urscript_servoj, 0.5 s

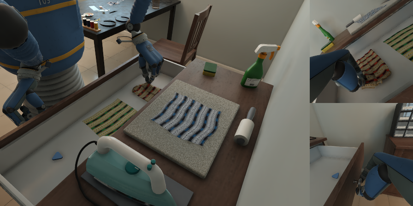R joints 82 7 26 132 52 99 70, 349 -309 38, 53 -4 -85, -6 -100 1, 7, tips 25 45 198, 31 83 198, 11 72 101, -19 69 90. L joints 109 18 4 126 -6 54 -18, 517 305 42, 2 0 -100, -100 6 -2, 0, tips 27 -66 196, 31 -86 198, 11 -72 101, -18 -69 90. Torso joints 313. Camera 1048 -559 730, -36 66 -65, 84 54 8
servoj([1.4230, 0.1210, 0.4525, 2.3085, 0.9064, 1.7282, 1.2230]) # right
rq_move(244) # right
set_thumb([0.025, 0.045, 0.198]) # right
set_index([0.031, 0.083, 0.198]) # right
set_middle([0.011, 0.072, 0.101]) # right
set_ring([-0.019, 0.069, 0.090]) # right
servoj([1.8966, 0.3187, 0.0633, 2.1926, -0.1011, 0.9448, -0.3094]) # left
rq_move(255) # left
set_thumb([0.027, -0.066, 0.196]) # left
set_index([0.031, -0.086, 0.198]) # left
set_middle([0.011, -0.072, 0.101]) # left
set_ring([-0.018, -0.069, 0.090]) # left
set_torso([0.313])

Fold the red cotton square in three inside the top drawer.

servoj([1.4266, 0.1219, 0.4521, 2.3175, 0.9047, 1.7315, 1.2257]) # right
rq_move(255) # right
set_thumb([0.030, 0.074, 0.190]) # right
set_index([0.036, 0.055, 0.185]) # right
set_ring([-0.019, 0.070, 0.090]) # right
servoj([1.9186, 0.3108, 0.0641, 2.2100, -0.0883, 0.9401, -0.3111]) # left
set_thumb([0.028, -0.074, 0.193]) # left
set_index([0.032, -0.077, 0.195]) # left
